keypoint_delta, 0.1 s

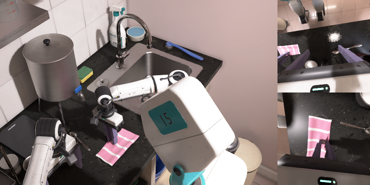R -131 1129 879, 7 100 -5, -80 9 59, 18. L -259 944 571, 0 100 0, -55 0 -83, 128. Camera 1971, -1 69 72, 100 1 0

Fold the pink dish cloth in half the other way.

R494502504498500502498500502
